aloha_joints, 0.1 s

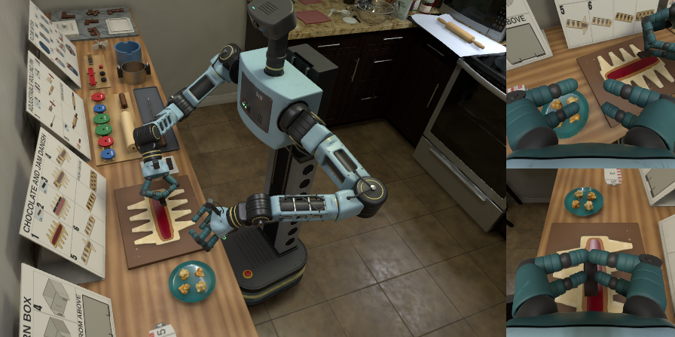R joints 47 10 -48 85 68 -67 58, 513 120 111, 11 76 -63, 99 -15 -1, 0, tips 19 -8 105, 19 5 104, -19 13 109, -19 -13 108. L joints -45 77 39 124 91 -35 73, 490 300 157, 67 -47 -57, -57 -82 0, 28, tips 19 22 109, 19 -23 109, -19 -23 109, -19 23 109. Torso joints 712. Base. Camera 759 940 1076, -42 -59 -69, -86 51 8
[-0.792, 1.337, 0.682, 2.172, 1.595, -0.617, 1.283, 0.26, 0.019, 0.022, 0.109, 0.019, -0.023, 0.109, -0.019, -0.023, 0.109, -0.019, 0.023, 0.109, 0.816, 0.167, -0.834, 1.488, 1.182, -1.166, 1.009, 0.00, 0.019, -0.008, 0.105, 0.019, 0.005, 0.104, -0.019, 0.013, 0.109, -0.019, -0.013, 0.108, 0.712, 0.000, 0.000, 0.000]

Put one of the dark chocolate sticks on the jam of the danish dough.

[-0.792, 1.336, 0.682, 2.173, 1.596, -0.616, 1.282, 0.26, 0.019, 0.022, 0.109, 0.019, -0.023, 0.110, -0.019, -0.023, 0.110, -0.019, 0.023, 0.110, 0.839, -0.016, -0.883, 1.206, 1.139, -1.026, 0.905, 0.00, 0.019, -0.007, 0.104, 0.019, 0.003, 0.102, -0.019, 0.002, 0.101, -0.019, -0.002, 0.101, 0.712, 0.000, 0.000, 0.000]
